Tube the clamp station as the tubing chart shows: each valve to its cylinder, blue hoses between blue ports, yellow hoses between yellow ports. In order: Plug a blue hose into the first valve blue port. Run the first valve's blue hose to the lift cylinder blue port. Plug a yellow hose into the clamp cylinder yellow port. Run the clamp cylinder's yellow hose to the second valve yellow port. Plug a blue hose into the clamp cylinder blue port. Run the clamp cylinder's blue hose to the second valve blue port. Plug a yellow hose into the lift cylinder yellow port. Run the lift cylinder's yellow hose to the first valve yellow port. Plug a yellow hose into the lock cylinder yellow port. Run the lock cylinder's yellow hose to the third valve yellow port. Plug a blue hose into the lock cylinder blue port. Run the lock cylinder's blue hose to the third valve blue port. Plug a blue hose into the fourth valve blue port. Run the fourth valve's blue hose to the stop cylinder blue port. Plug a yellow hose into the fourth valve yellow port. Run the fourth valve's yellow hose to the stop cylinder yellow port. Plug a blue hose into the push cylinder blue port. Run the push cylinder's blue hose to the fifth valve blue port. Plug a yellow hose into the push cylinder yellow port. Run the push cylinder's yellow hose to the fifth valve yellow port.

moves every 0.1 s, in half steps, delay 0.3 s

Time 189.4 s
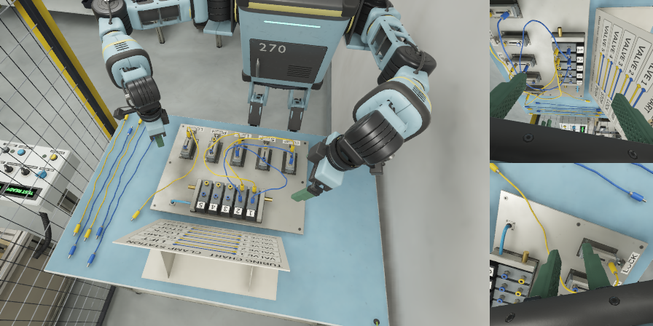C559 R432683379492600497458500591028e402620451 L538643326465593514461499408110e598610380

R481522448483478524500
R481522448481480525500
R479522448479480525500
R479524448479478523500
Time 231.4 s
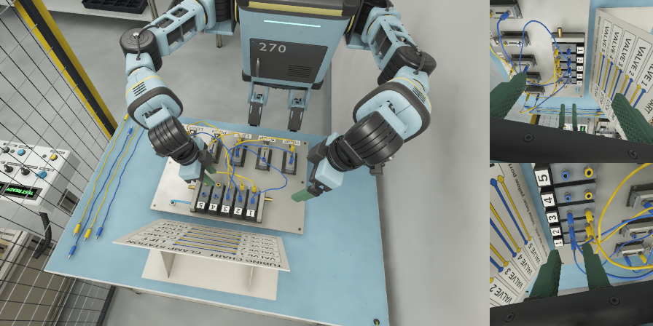C559 R478674343536593498506500600028e428622416 L538644326465593514461499408110e598610380

R423500544507530521500
R423502546509532521500
R423500544511532521500
R421502545511530521500e476486533
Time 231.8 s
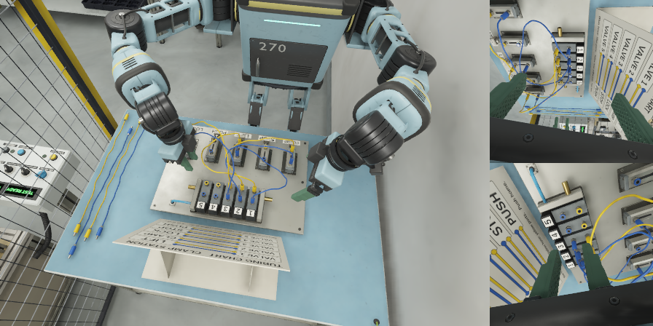C559 R462670352519598494530500595028e419615425 L538643326465593514461499408110e598610381

R421502545513530519500
R421502547513532519500
R421502547515532518500
R426504550516530518500
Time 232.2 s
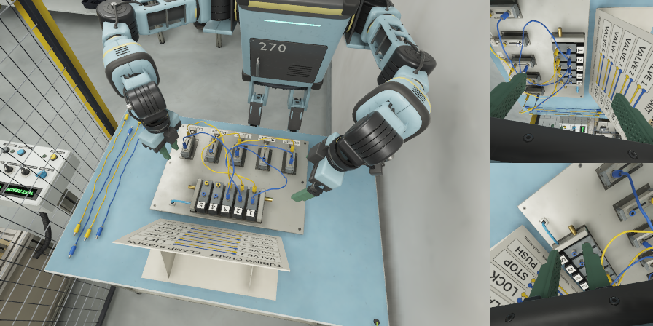C559 R446670362503600498551500586028e412613433 L538644326465593514461499408110e598610381

R429510556516530516500
R436514563516532516500e482500531 L500500500
R442518568518532514500e482500533
R451522573520530514500
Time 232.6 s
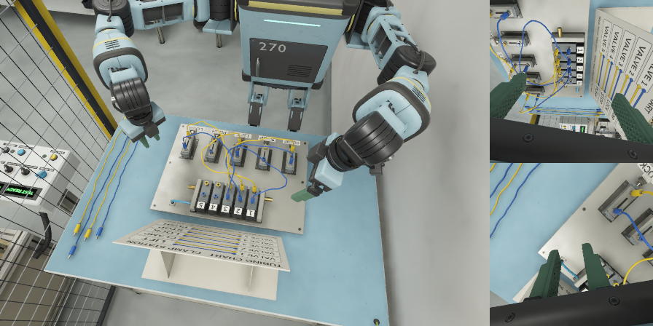C559 R429671373491599510570500571028e408613440 L538644326465593514461499408110e598610381

R460526578520530512500
R466528579520532512500
R468530581519532510500
R470532583521532507500
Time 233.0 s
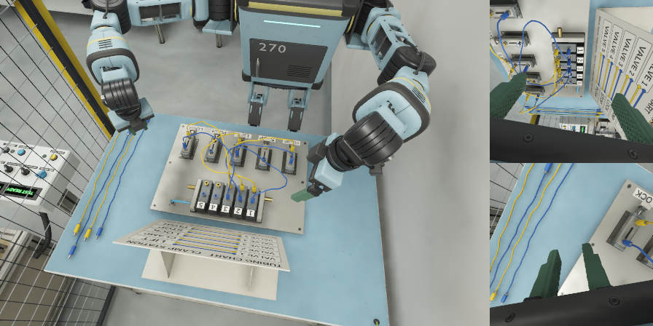C559 R417674387485596525585499553028e404614447 L538644326465593514461499408110e598610380

R472534582521532507500
R472538580523530507500e490514530
R472544578523530505500
R473552572523532503500
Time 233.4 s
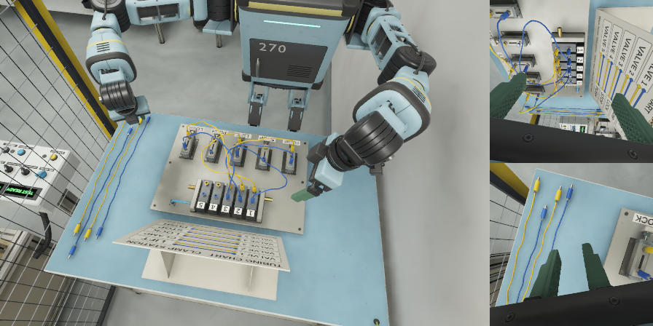C559 R410681405487590542595499531028e400618455 L538644326465593514461499408110e598610380

R475562568522532501500
R478570559520530501500
R481578553518528500500
R485572542514520498500
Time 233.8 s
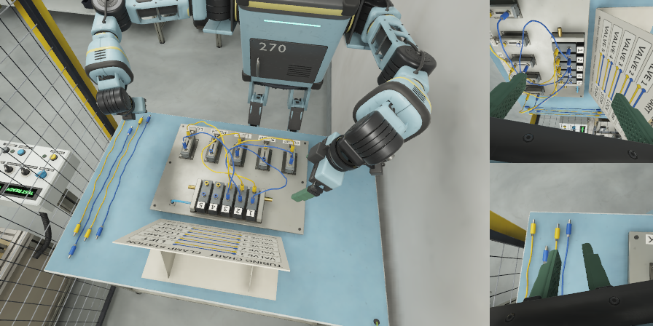C559 R404691421495581559600500508028e398622462 L538644326465593514461499408110e598610380

R490556528508512499500
R494534515504506499500
R497514506
hold
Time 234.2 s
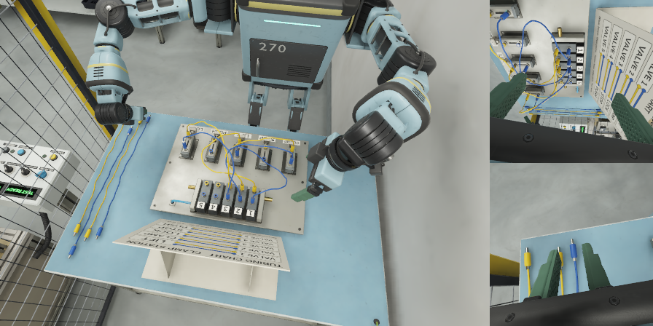C559 R400706433509572569599499488028e398628461 L538644326465593514461499408110e598610380

hold
R503514508e500498500
R506530515498500502500e500502498
R509546521
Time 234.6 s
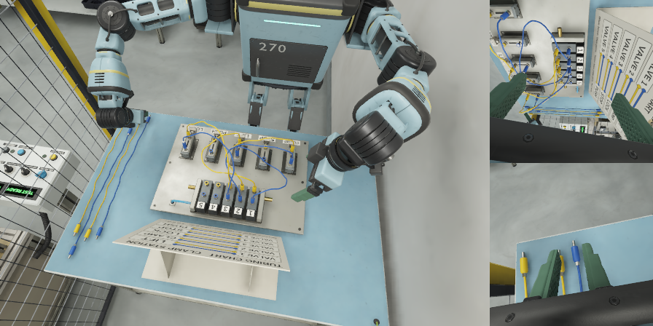C559 R399711435511570570599499485028e399630460 L538644326465593514461499408110e598610380

R507556521
R504552516
R503538508e504522497
R502524502
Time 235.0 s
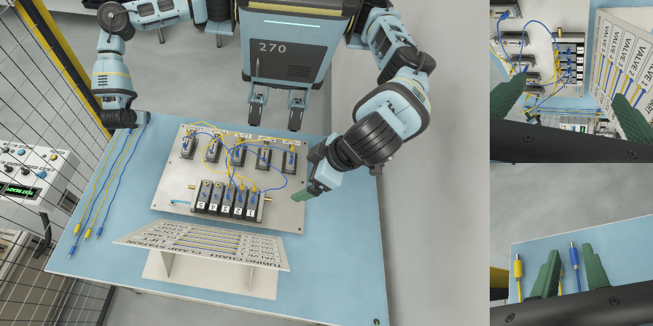C559 R400716438510571570599500485028e399631460 L538644326465593514461499408110e598610380

R500514500
R500506498
hold
hold
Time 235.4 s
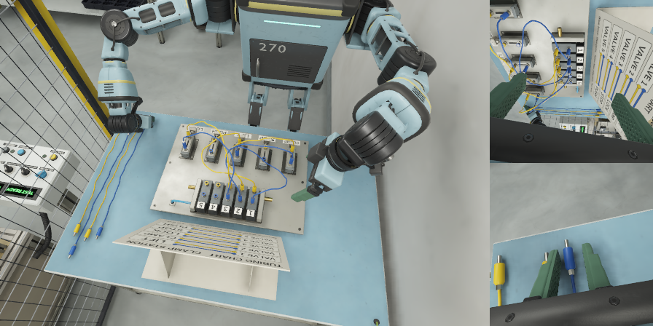C559 R401725440510571570599500485028e400635459 L538644326465593514461499408110e598610380

hold
R500504500498500502472
hold
hold
hold
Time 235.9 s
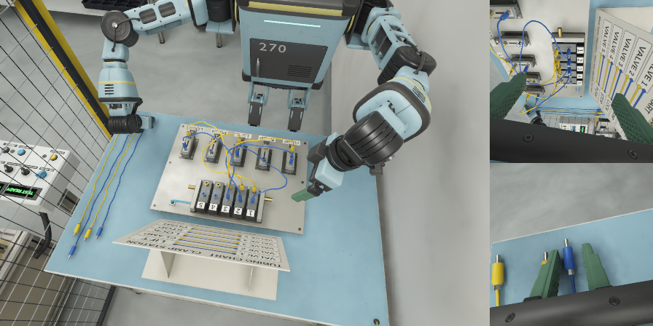C559 R401726440510570570599500485028e400636458 L538644326465593514461499408110e598610380

R494504501
hold
hold
hold
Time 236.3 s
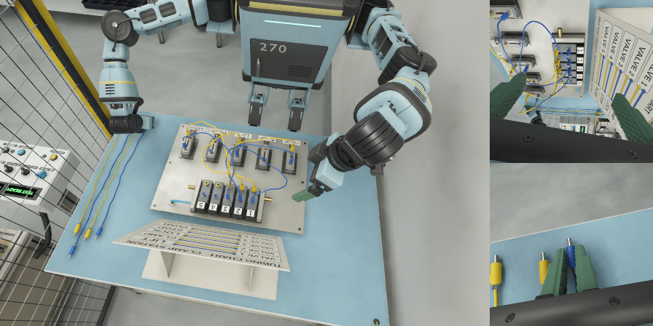C559 R402726439510571570599500486011e400635459 L538644326465593514461499408110e598610380

R496496501
R496486501
R498462500498498500500
R502440502494496501500
R504420503488492502500
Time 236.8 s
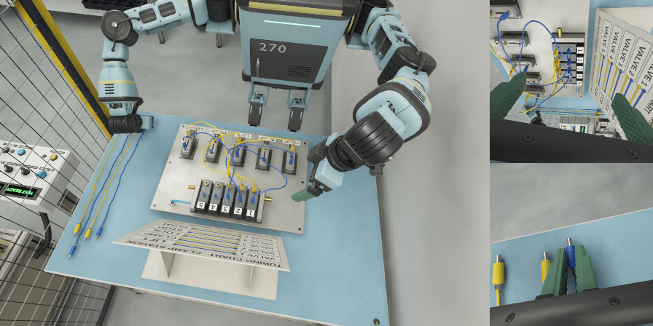C559 R401725440510571570599501485011e400635459 L538644326465593514461499408110e598610380

R507406505484490500500
R507398507480488501500
R507396509478488501500
R508394511480486499500
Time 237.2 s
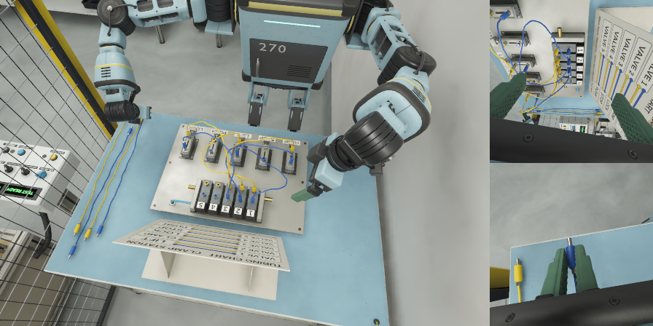C559 R402711440506576565599501490011e397630468 L538644326465593514461499408110e598610380

R508398511480486499500
R507422509486490500500
R505448505490494499500
R504460503494494497500
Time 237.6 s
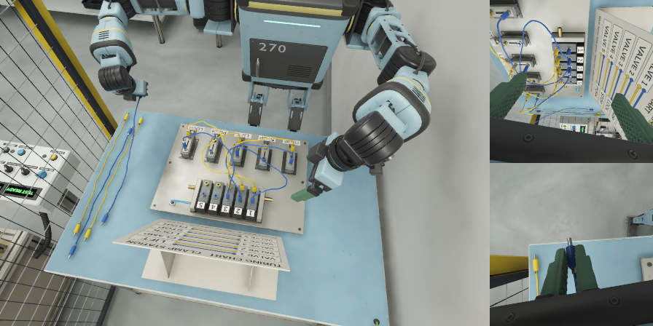C559 R403688442500586551600501500011e396626487 L538644326465593514461499408110e598610380

R503462504494494497500
R503462504492496499500e502484518 Le500502500
R504456503490494499500e505474520
R508446501488492500500e505468520 Le496496501
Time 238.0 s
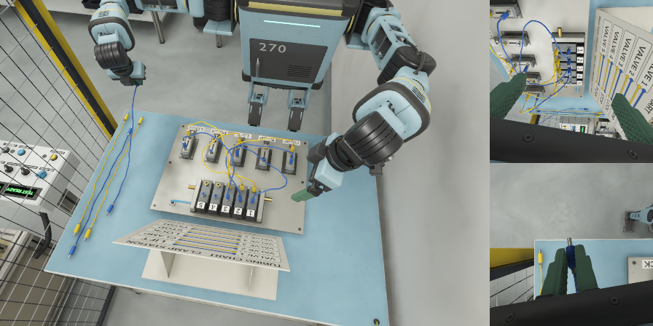C559 R404677443498590544600500505011e397626495 L538644326465593514461499408110e598610380

R508438499488492500500e506466517
R514440496488492498500e506470511
R527436474481490496500e502480498
R542442450475486495500e497492474
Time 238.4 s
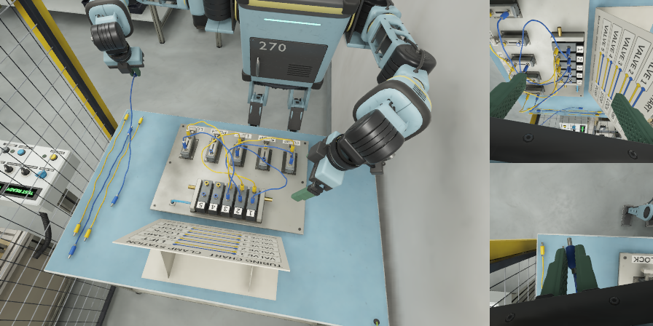C559 R405666444496593536600501510011e398621500 L538643326465593514461499408110e598609381

R555472428475484495500e490512451
R563500413475484493500
R564518405475484493500
R564528405475484491500
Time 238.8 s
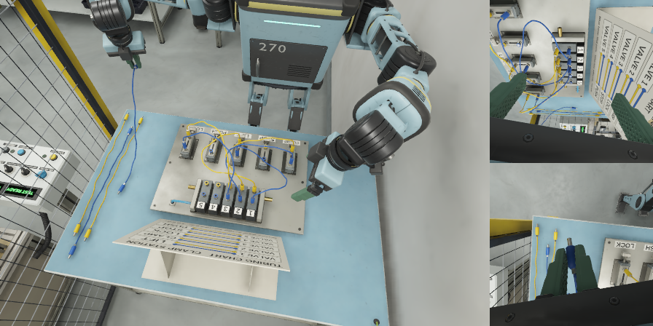C559 R412654437495597522598501519011e398617499 L538644326465593514461499408110e598610380

R564528405473484491500
R562530405473484491500
R562530405472484490500
R562532405474484489500
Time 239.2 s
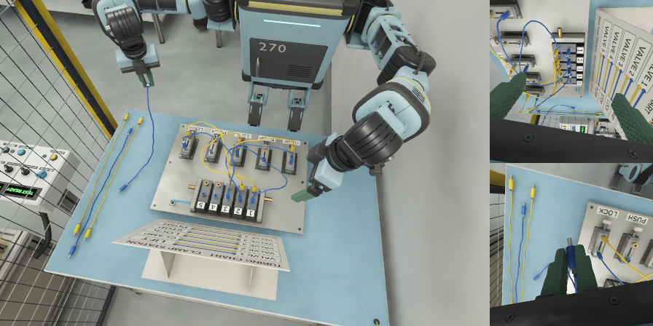C559 R425658417499600504595500530011e396623484 L538644326465593514461499408110e598610380

R562530403474484487500
R562530405474484487500
R562528405474484487500
R562526405474484487500
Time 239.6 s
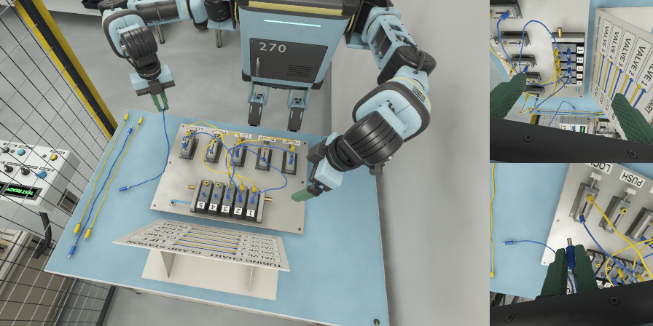C559 R439664396507599485591500542011e397631470 L538644326465593514461499408110e598610381

R562526403476484485500e525532444
R562524403476484485500
R562520401476484485500
R562522403476484485500
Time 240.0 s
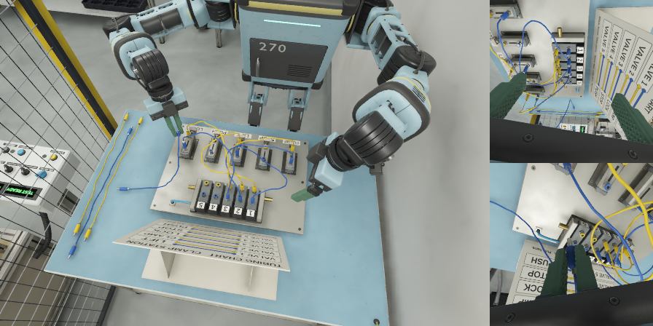C559 R452670376519593469585500552011e401639457 L538644326465593514461499408110e598610381

R560524403478484483500
R556530408478484483500
R552542417480484483500
R542560432482486484500
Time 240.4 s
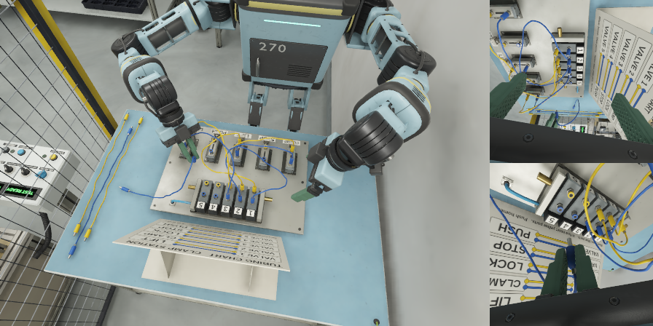C559 R466674355534584458578500562011e408646444 L538644326465593514461499408110e598610381

R527578462487492490500
R515584492491496493500
R506570517e497526525
R502548530
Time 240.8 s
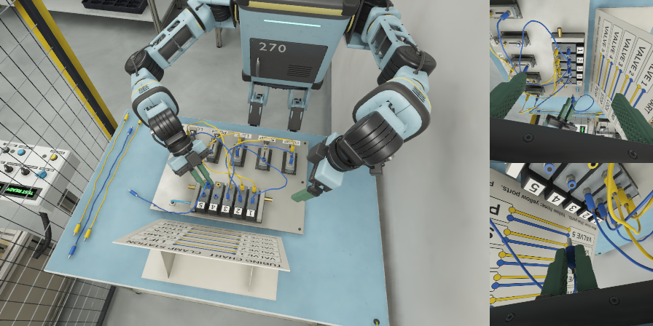C559 R476684339549573452571499571011e418656435 L538644326465593514461499408110e598610381

R502524528
R503512520
hold
R500500502500498500500
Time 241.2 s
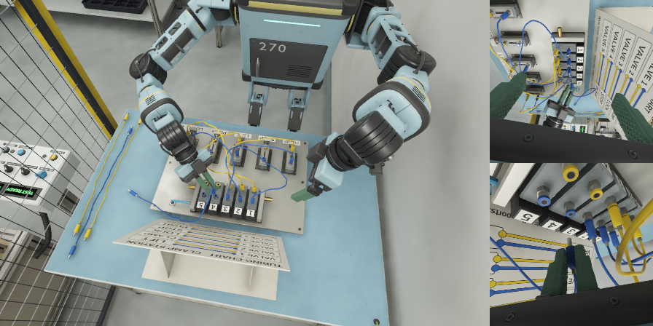C559 R478697342551571451570500572011e419662439 L538643326465593514461499408110e598610381

hold
hold
R500500500
hold
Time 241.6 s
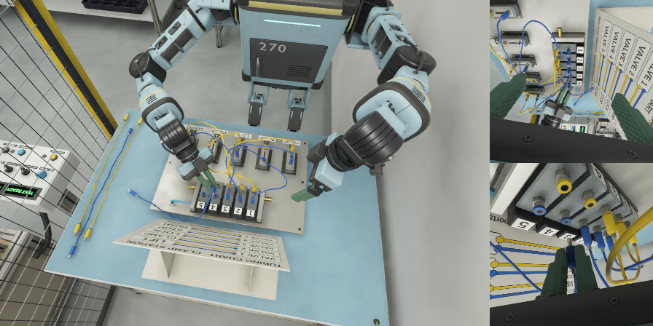C559 R478698344551571451569500572011e418663441 L538644326465593514461499408110e598610381

hold
R500514500
R500526500
R500528500
R500520500
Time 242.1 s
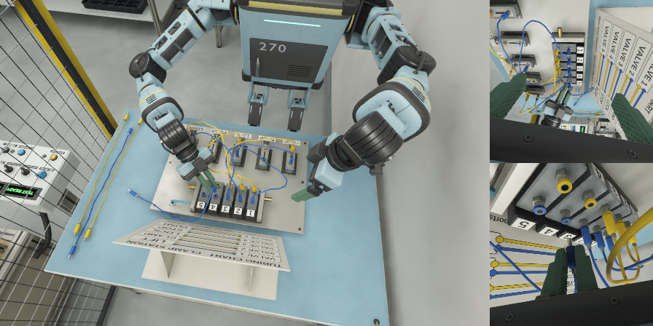C559 R478698344551571451569500572011e418663441 L538644326465593514461499408110e598610381

R500514500
R500512500
R500512500
R500512500
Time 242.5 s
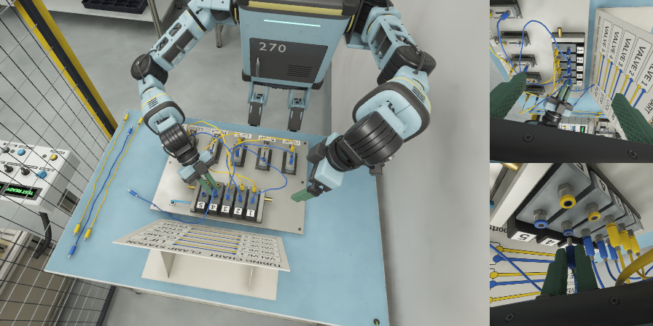C559 R478703344551571451569500572011e419665441 L538644326465593514461499408110e598610381

R500510500
R500508500
hold
hold
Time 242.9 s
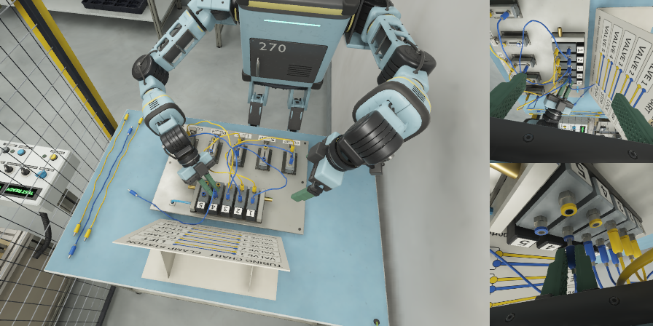C559 R478705344551570451569500572011e419665442 L538644326465593514461499408110e598610381

R500510500
R500514500
R500518500
R500520500
R500522500
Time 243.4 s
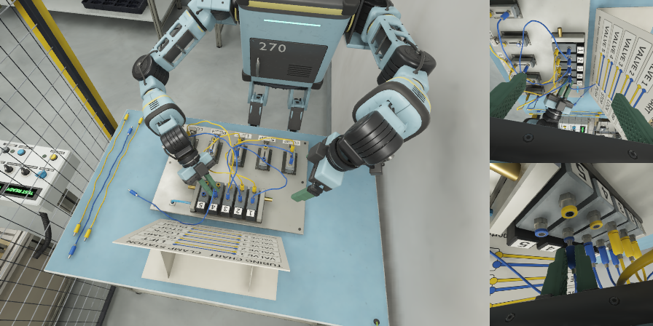C559 R478705344551570451569500572011e419666442 L538644326465593514461499408110e598610381

R500526500
R500530500
R500534500
R500530500
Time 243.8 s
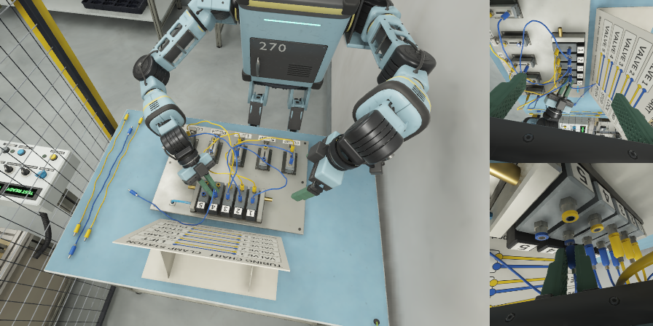C559 R478706344552569450569500572011e419666442 L538644326465593514461499408110e598610381

R500536500
R500540500
R499504496500500500500
R500504498504500503500
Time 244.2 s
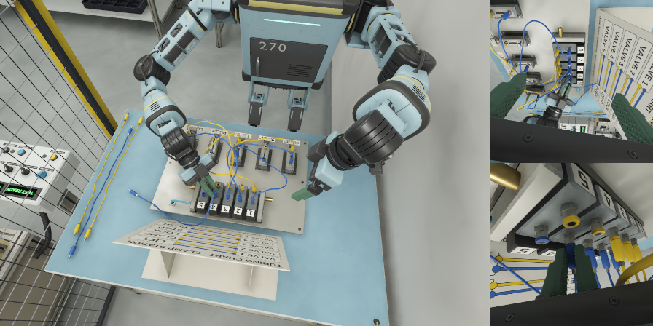C559 R478707344552569449569500572011e420667442 L538643326465593514461499408110e598610381

L499500496
hold
L500500500
hold
